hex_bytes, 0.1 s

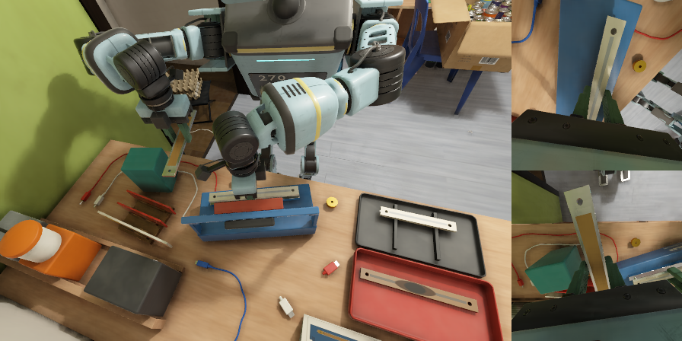R -252 452 427, 0 100 0, 100 0 -9, 31. L -72 523 287, 0 100 0, -3 0 100, 23. Camera 624, -9 82 56, 99 11 0

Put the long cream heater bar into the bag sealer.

800800800800800800D1A800801819800800800E42
